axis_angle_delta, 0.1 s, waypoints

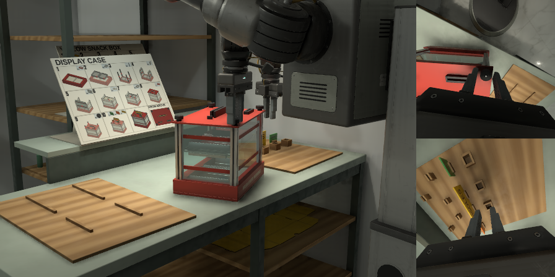R 642 -318 147, 0 0 -100, -100 0 0, 20. L 344 121 227, 0 0 -100, -36 93 0, 34. Base. Camera -587 957 454, 76 -61 -22, -63 -78 0

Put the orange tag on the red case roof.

right position: 0.0 0.0 0.0
left position: -0.1 0.1 0.5; rotation: -0.34 -0.22 0.92 0.3
base: 0.0 0.0 0.0
